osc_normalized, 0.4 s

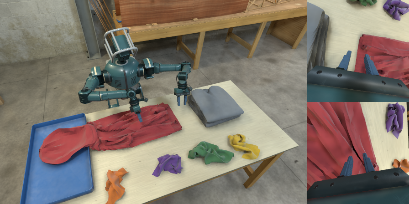R 488 25 914, 44 15 -89, 90 -6 43, 30. L 474 351 961, 41 -11 -90, -2 -99 11, 40. Base. Camera 1340 -149 1938, -68 22 -70, 30 95 0

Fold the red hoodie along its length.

[-0.012, -0.479, 0.144, 0.012, 0.095, -0.305, 0.00, 0.000, 0.000, 0.000, 0.000, 0.000, 0.000, 0.27, 0.000, 0.000, 0.000]
